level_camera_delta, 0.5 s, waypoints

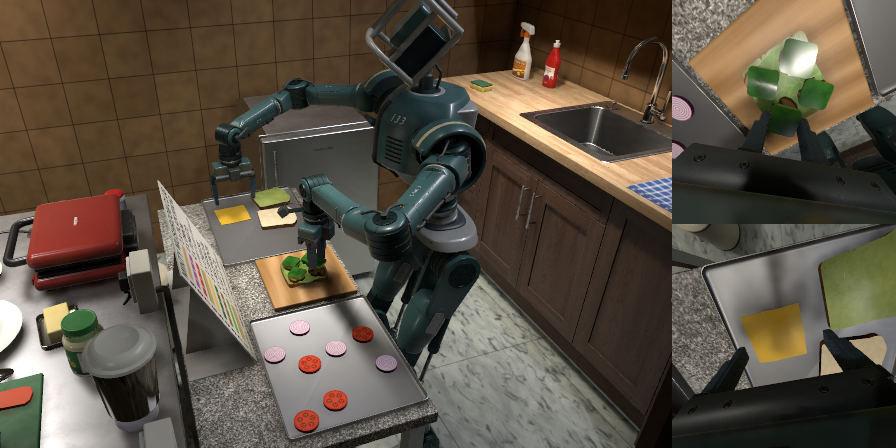R -317 852 1554, 0 100 0, 92 0 38, 104. L -50 840 1200, 0 100 0, 43 0 90, 38. Base. Camera 915, 0 52 85, 100 0 0

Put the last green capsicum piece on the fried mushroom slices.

R500500500500500500500 L500509500500500500499 B500500500
